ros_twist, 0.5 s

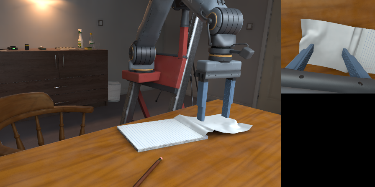R 340 635 35, 0 0 -100, 96 -28 0, 84. Camera 950 1007 264, -63 -74 -24, -77 64 3

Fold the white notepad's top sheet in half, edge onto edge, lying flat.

twist: {linear: {x: 0.002, y: 0.005, z: -0.042}, angular: {x: 0.02, y: 0.00, z: -0.05}}
gripper: {position: 0.084}
